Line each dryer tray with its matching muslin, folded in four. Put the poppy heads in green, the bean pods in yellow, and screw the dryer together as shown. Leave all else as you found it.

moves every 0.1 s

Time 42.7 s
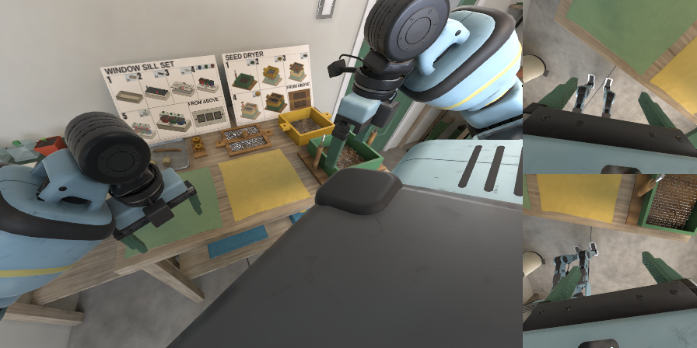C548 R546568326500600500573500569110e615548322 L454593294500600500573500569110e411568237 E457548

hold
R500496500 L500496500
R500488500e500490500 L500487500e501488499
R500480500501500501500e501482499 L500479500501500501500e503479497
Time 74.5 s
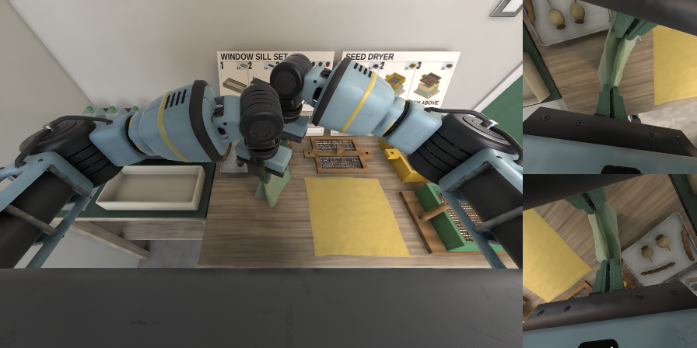C554 R515602339495599491413500549004e581557301 L503602319505599509587500451004e425558302 E500554

R528488502499524500500 L513489512500524500500
R527488501499524500500 L514489512500524500500
R527488500500524500500 L514488513500524500500
R526488498500524500500 L513488513500525500500
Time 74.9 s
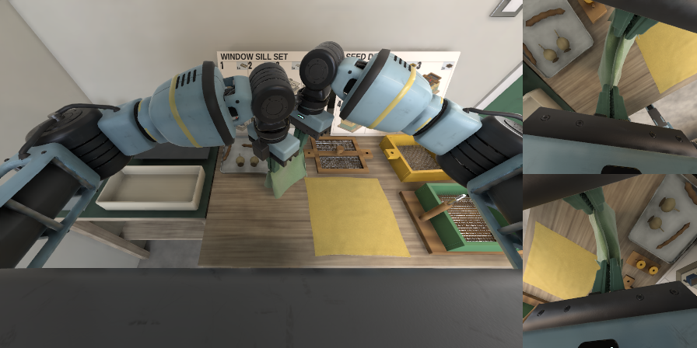C554 R526596340492599493436500577004e592556298 L509597324508599506564499423004e431554303 E500554

R526488498500524500500 L513488515500525500500
R525489499500524499500 L515488515500524500500
R525488499499524499500e521493491 L517488516500524500500
R524488498499524500500e520492491 L517487516500524500500e522485501
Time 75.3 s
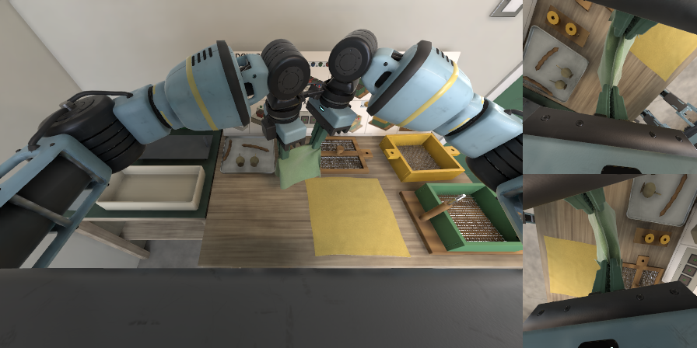C554 R537591339490599497467500595004e602554294 L516591331510599502532499405004e439550304 E500554

R521488498500523500500 L516487515501523500500
R517490498500520500500 L514489513501520500500
R514493498500516500500 L512492511500516500500
R509496498500510500500 L508495507500510500500
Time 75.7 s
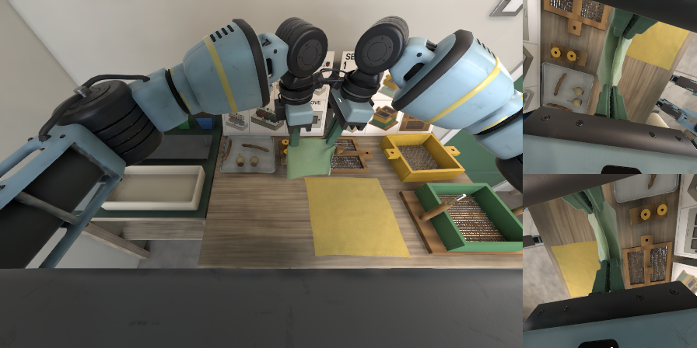C554 R545586338489599500497500600004e608552291 L522586337510599499503499400004e448545303 E500554

R504498499500505500500 L504498504500505500500
R501499500
hold
L500500500
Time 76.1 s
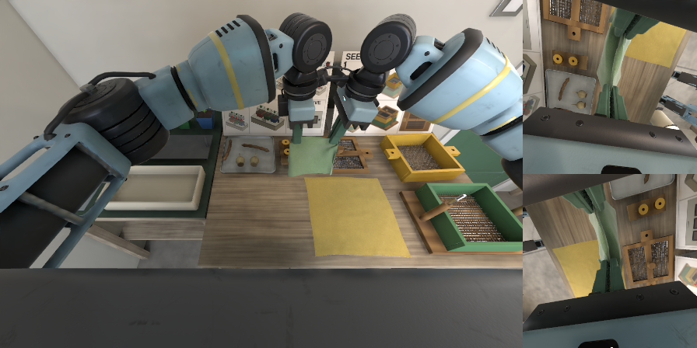C554 R546586338489599500501500600004e609552290 L523586338510599499499499400004e450544303 E500554

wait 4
B500499500
B500497500
B499494500
B499491500
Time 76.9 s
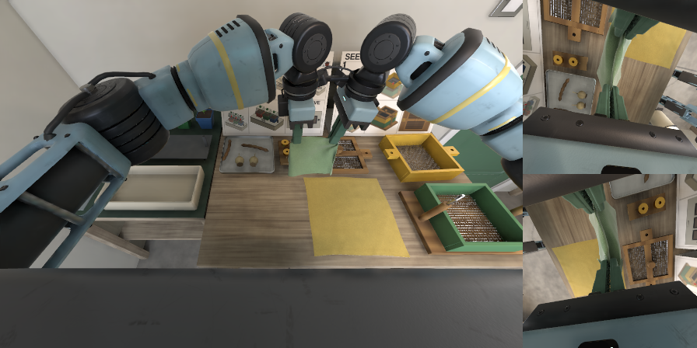C554 R546586338489599500501500600004e610552290 L523586338511599499499499400004e450544303 E500554

B500488500
B500485500
B499482500
B499480500
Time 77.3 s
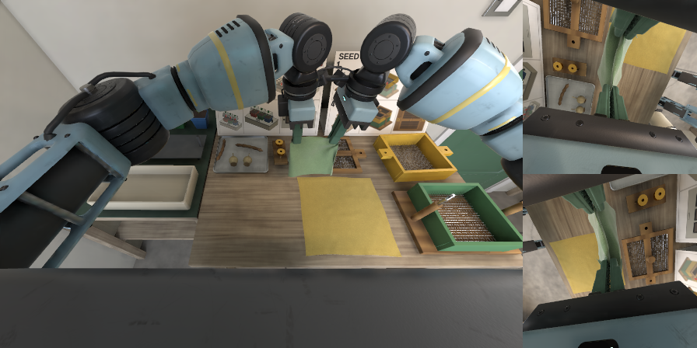C554 R546586338489599500501500600004e609552290 L523586338511599499499499400004e450544303 E500554

B499477500
B499475501
B499473501
B499471500
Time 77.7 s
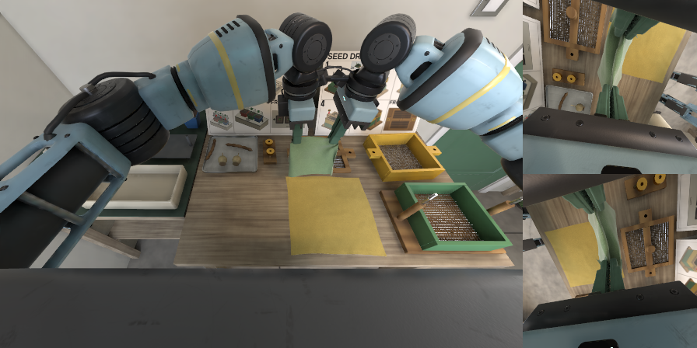C554 R546586338489599500501500600004e609552290 L523586338510599499499499400004e450544303 E500554

B499468500
B499467500
B499465500
B499464500
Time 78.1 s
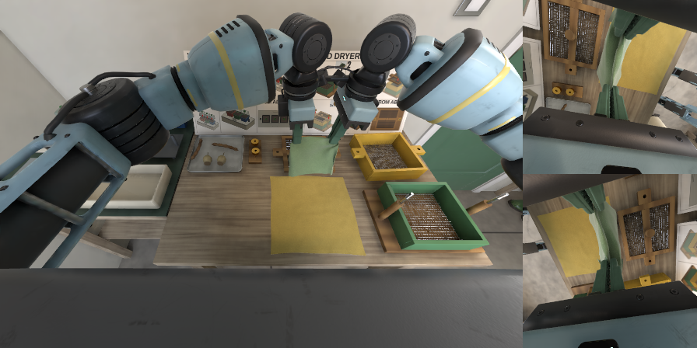C554 R546586338489599500501500600004e609552290 L523586338510599499499499400004e450544303 E500554

B499463500
B499462500
B498461500
B498460501
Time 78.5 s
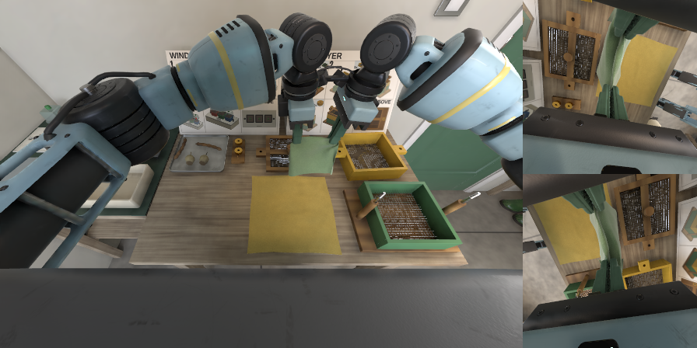C554 R546586338489599500501500600004e609552290 L523586338510599499499499400004e450544303 E500554

B499460501
B499460500
B499460500
B498461500
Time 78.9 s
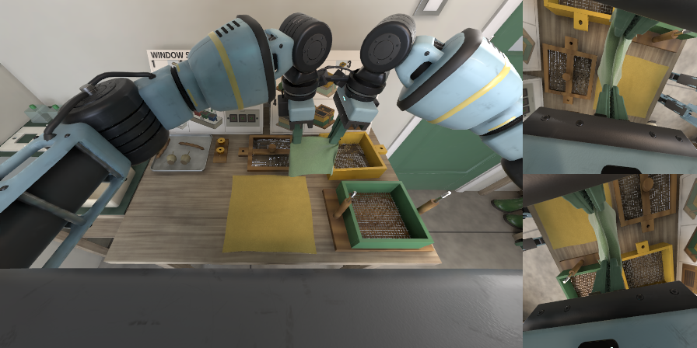C554 R546586338489599500501500600004e609552290 L523586338510599499499499400004e450544303 E500554

B498461500
B499462500
B499463500
B499464500
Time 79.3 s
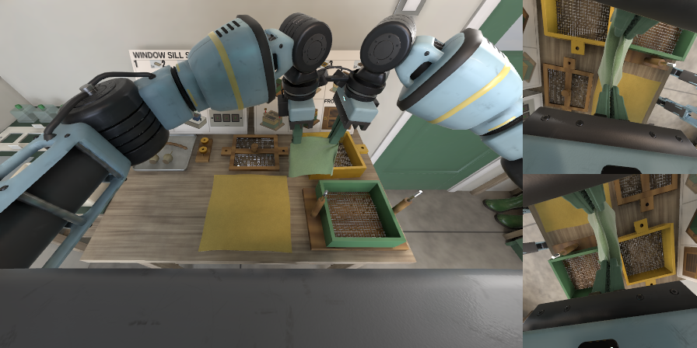C554 R546586338489599500501500600004e609552290 L523586338510599499499499400004e450544303 E500554

B499466500
B499468500
B499470500
B499471501
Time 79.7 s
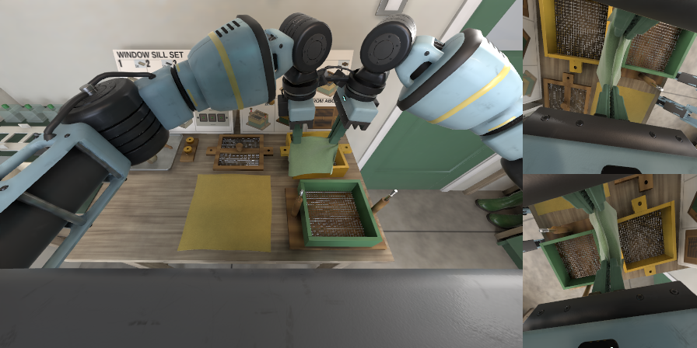C554 R546586338489599500501500600004e609552290 L523586338510599499499499400004e450544303 E500554

B499474501
B499476500
B499478500
B499481500
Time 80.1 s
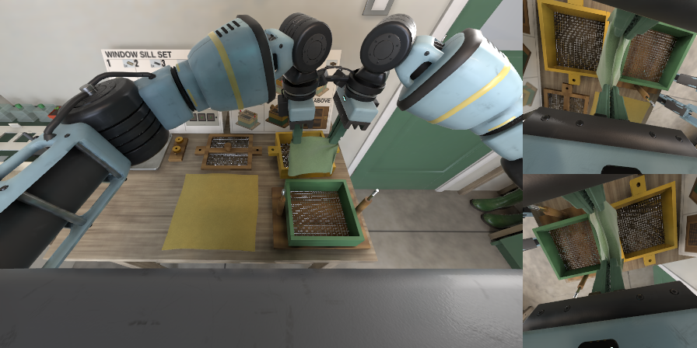C554 R546586338489599500501500600004e609552290 L523586338510599499499499400004e450544303 E500554

B499484500
B500487500
B500490500
B500492500
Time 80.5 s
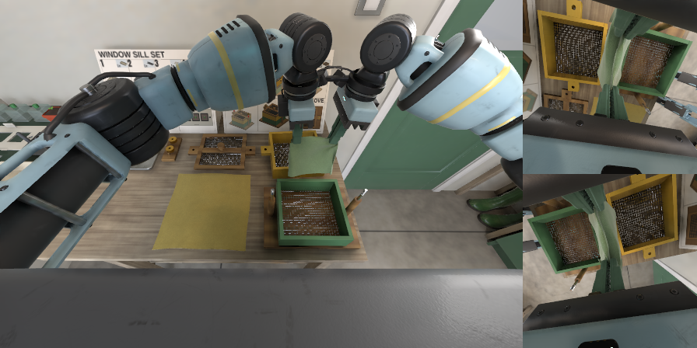C554 R546586338489599500501500600004e609552290 L523586338510599499499499400004e450544303 E500554

hold
B500498500
R499500500500500499500
hold
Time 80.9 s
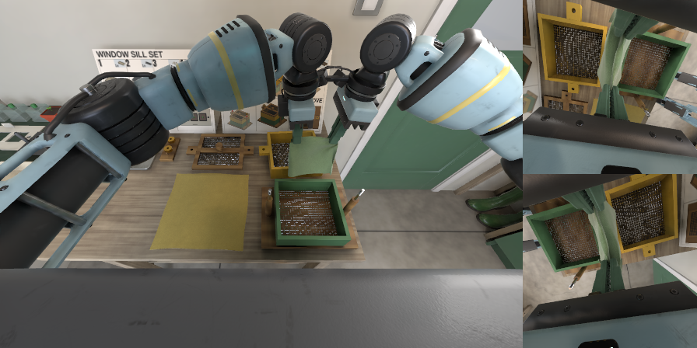C554 R546586338489599500501500600004e609552290 L523586338510599499499499400004e450544303 E500554

hold
hold
hold
hold
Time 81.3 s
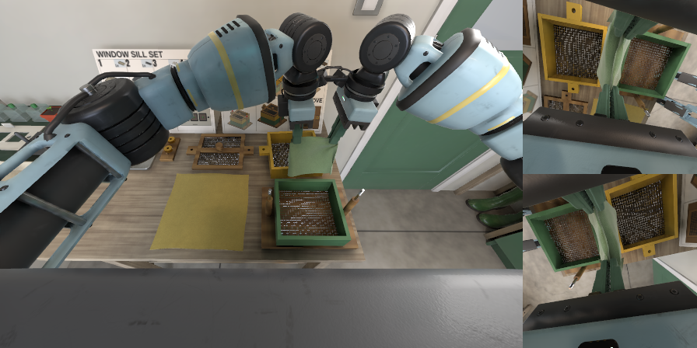C554 R546586338490599500501500600004e609552290 L523586338510599499499499400004e450544303 E500554

hold
hold
hold
R498516497500501500500 L497516497500501500500
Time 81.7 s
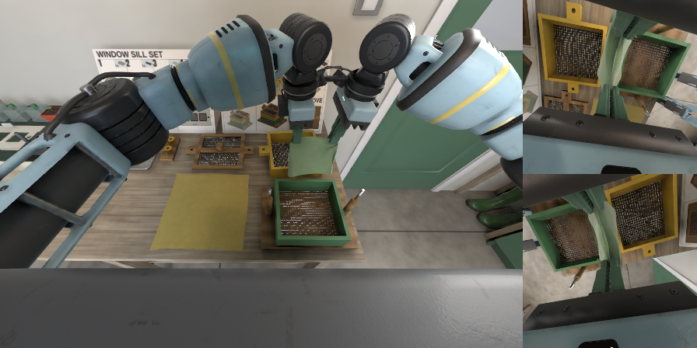C554 R546586338490599500501500600004e609552290 L523586338510599499499499400004e450544303 E500554

R496531493500502500500 L495531493500502500500
R496534487 L495534488
R498527483 L497527484
R500524478 L499524477
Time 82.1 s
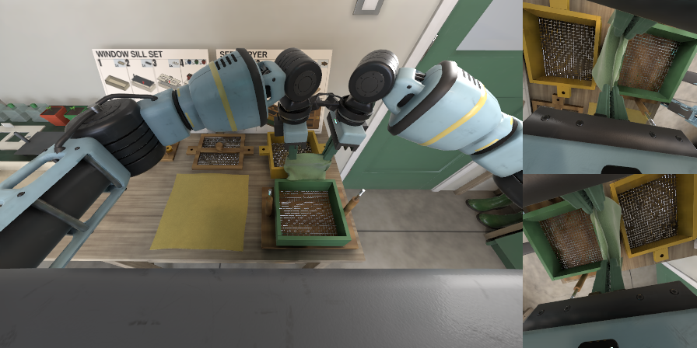C554 R545598333490599501503500600004e611558287 L522598333511599499497499400004e446552303 E500554

R501521475 L500521474
R501519474 L500518473
R500518472 L499517473e492509499
R500518472 L499516473
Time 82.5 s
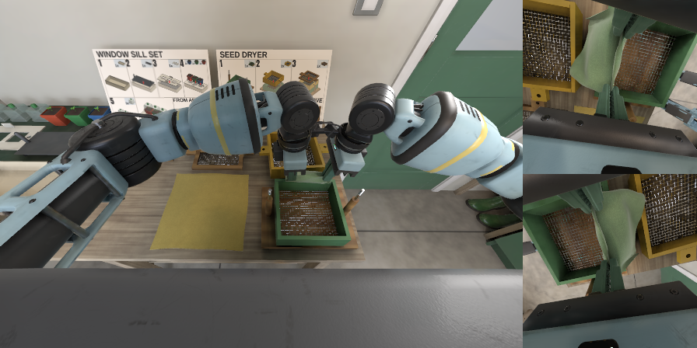C554 R545607321490599501503500600004e616563282 L522607321510599499497499400004e441558302 E500554

R500518473 L500516472
R499518473 L499517471
R499517472e509505490 L499517472
R500516473 L500517473
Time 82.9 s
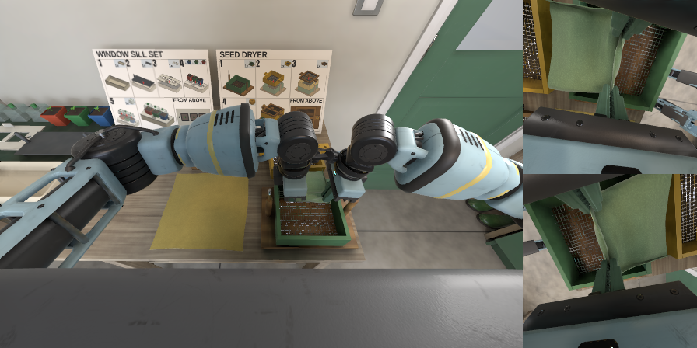C554 R544615309490599501503500600004e620567277 L521614309510599499497499400004e439564301 E500554

R501515474 L500517474
R501513478 L500515477
R500512482 L499512482
R500512484 L499512485
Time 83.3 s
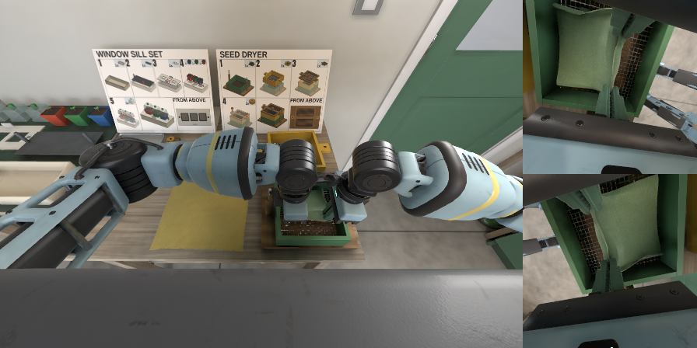C554 R544620300490599501503499600004e623569273 L521620299511599499497499400004e438568300 E500554

R500513484 L499513487
R501514489 L499515490
R501514494500500500516 L499516495500500500516e500505498
R501509498 L499511498
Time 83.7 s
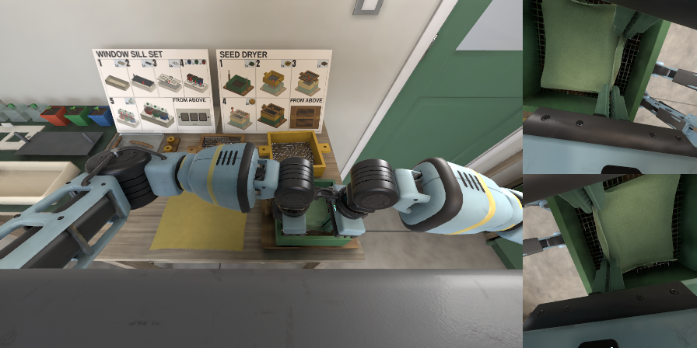C554 R545626295490599501503500600008e624572271 L521627295510599499497499400012e438572299 E500554

hold
hold
hold
hold
R499494500 L501489500
